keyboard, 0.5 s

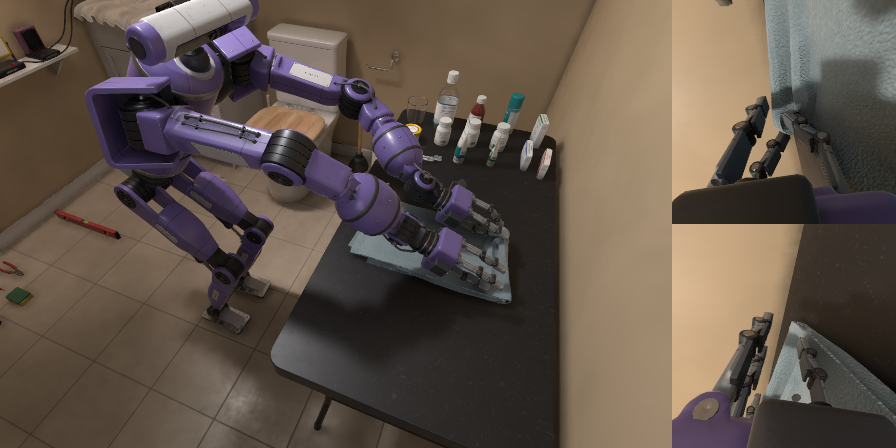R 377 768 544, 86 36 -36, -33 93 14, 44. L 441 768 704, 86 36 -35, -33 93 14, 36. Camera 833, 0 72 69, 100 0 0

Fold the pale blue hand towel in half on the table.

R> d13 r12 s6 L> d13 r12 s6 x2
